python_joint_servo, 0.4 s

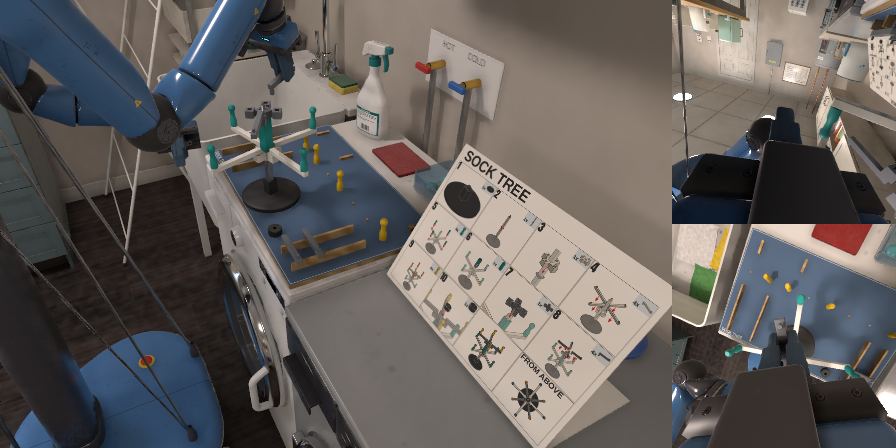R joints -23 23 108 8 -110 -6, 545 17 1151, 28 27 -92, 56 -83 -7, 11. L joints -1 -14 89 88 -99 75, 290 -7 1018, -18 -98 0, 98 -18 0, 0. Torso joints 830. Base. Camera 174 -983 1570, 35 71 -62, 90 -44 0
right.servo_j([-0.405, 0.400, 1.893, 0.145, -1.916, -0.097])
right.gripper.move(0.011)
left.servo_j([-0.011, -0.237, 1.558, 1.530, -1.731, 1.316])
left.gripper.move(0.000)
torso.move(0.830)
base.move(0.000, 0.000, 0.000)

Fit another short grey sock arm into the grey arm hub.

right.servo_j([-0.469, 0.422, 1.849, 0.197, -1.964, -0.435])
right.gripper.move(0.000)
left.servo_j([-0.012, -0.237, 1.558, 1.530, -1.730, 1.317])
